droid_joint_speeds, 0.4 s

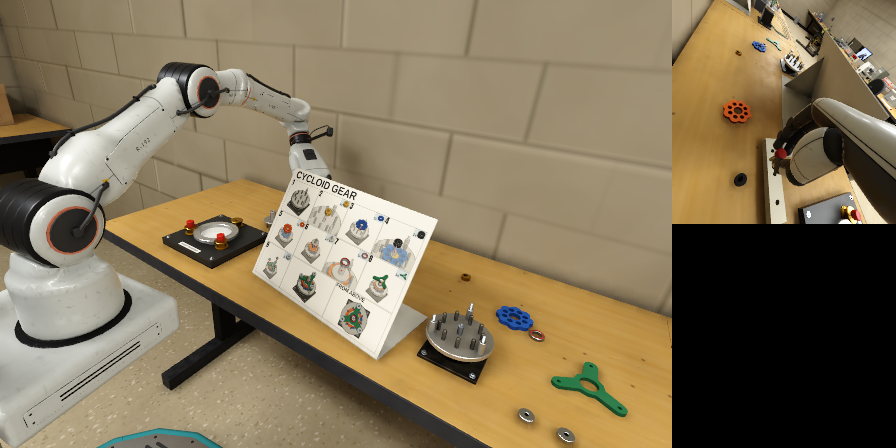R joints -1 55 54 -68 117 93, 711 -107 107, 0 0 -100, -61 -79 0, 13, tips 21 48 176, 34 82 178, 9 82 178, -14 59 81, -31 59 73. Torso joints 507. Base. Camera -213 -624 565, 81 39 -43, 46 -89 5

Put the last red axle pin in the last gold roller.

[-0.27, -0.06, 0.08, 0.03, 0.06, 0.09, 1.00, 0.000, 0.000, 0.000, 0.000, 0.000, 0.000, 0.000, 0.000, 0.000, -0.001, 0.008, -0.003, -0.001, 0.002, -0.002, 0.001, 0.000, 0.000, 0.000]
